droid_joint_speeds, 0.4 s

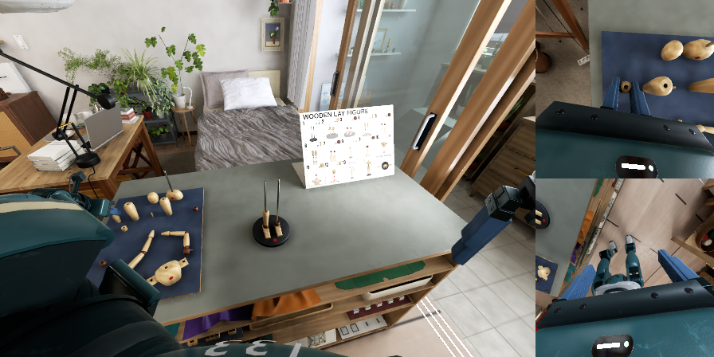R joints 94 37 -60 121 -69 116 -90, 326 -133 363, 0 0 -100, 0 -100 0, 110. L joints 91 116 -124 86 -89 21 2, 238 723 57, 49 31 -81, 52 -86 -1, 19. Torso joints 489. Base. Head 31 38. Camera 103 45 569, 67 41 -62, 52 -86 0

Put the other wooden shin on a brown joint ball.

[0.00, 0.01, -0.02, 0.02, -0.01, -0.02, 0.00, 0.00, -0.07, 0.22, 0.50, 0.24, -0.13, 0.43, 0.05, 0.88, 0.007, 0.000, 0.000, 0.000, 0.00, 0.00]
